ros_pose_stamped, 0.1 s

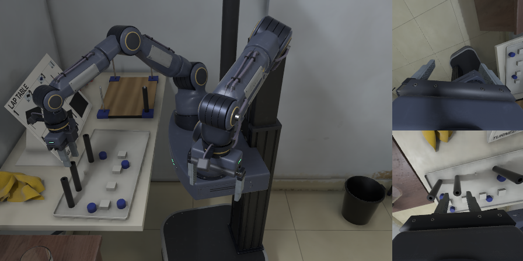R 514 110 145, -9 4 -99, -40 -92 0, 42. L 124 449 267, 0 0 -100, 78 -62 0, 110. Base. Camera 303 1082 918, -16 -79 -59, -98 20 0
right_pose: {position: {x: 0.5140, y: 0.1098, z: 0.1452}, orientation: {x: -0.978, y: 0.202, z: 0.050, w: 0.012}}
right_gripper: {position: 0.0418}
left_pose: {position: {x: 0.1243, y: 0.4495, z: 0.2674}, orientation: {x: 0.901, y: 0.434, z: 0.001, w: 0.002}}
left_gripper: {position: 0.1100}
base: {forward: 0.0000, left: 0.0000, turn_left: 0.000}

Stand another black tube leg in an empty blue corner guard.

right_pose: {position: {x: 0.5136, y: 0.1092, z: 0.1373}, orientation: {x: -0.978, y: 0.202, z: 0.050, w: 0.012}}
left_pose: {position: {x: 0.1243, y: 0.4496, z: 0.2674}, orientation: {x: 0.901, y: 0.434, z: 0.001, w: 0.001}}
base: {forward: 0.0002, left: 0.0001, turn_left: 0.000}
